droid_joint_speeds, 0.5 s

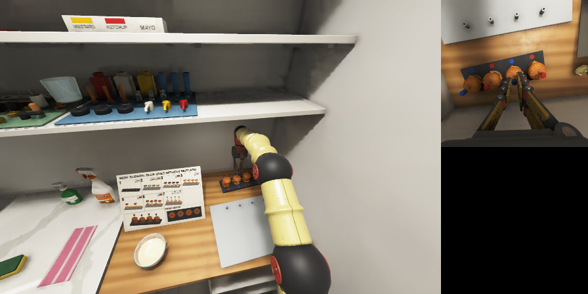R joints -3 39 16 54 1 75 -1, 771 47 123, -6 2 -100, -7 100 2, 12. Torso joints 198. Base. Camera 69 189 807, 82 -3 -57, -4 -100 0

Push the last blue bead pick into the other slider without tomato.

[0.00, 0.00, 0.00, 0.00, 0.00, 0.00, 0.00, 0.94, 0.000, 0.000, 0.000, 0.000]
